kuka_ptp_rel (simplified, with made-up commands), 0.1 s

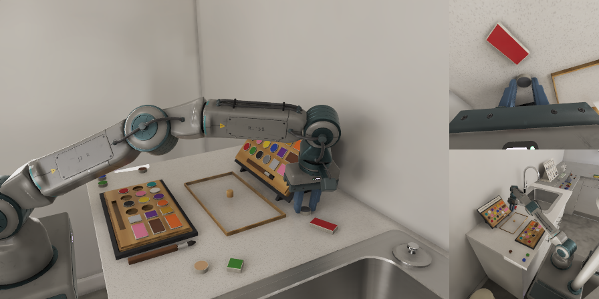R joints 16 62 -33 37 43 92 -111, 704 -246 18, 6 25 -97, -97 25 0, 27. Torso joints 430. Base. Camera 248 -815 447, 38 85 -36, 91 -42 -4

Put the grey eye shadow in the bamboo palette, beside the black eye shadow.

PTP_REL {A1 0.52, A2 0.11, A3 0.07, A4 -1.00, A5 -0.03, A6 0.74, A7 0.18}
GRIP(24.1)
